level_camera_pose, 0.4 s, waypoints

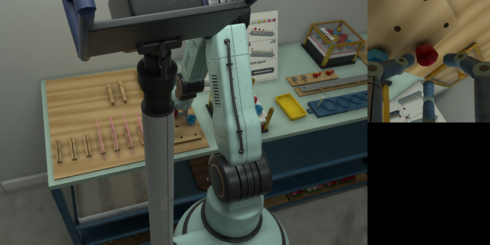R 35 947 902, -14 89 43, -55 -43 72, 48, tips 0 -32 147, 28 16 146, -28 16 147. Base. Camera 1030, 5 75 66, 100 -7 0
R509737476486589543445457572048t500500500i500500500m500500500 B500500500

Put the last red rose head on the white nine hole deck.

R508737477495599515416488552048t500500499i500499500m500500499
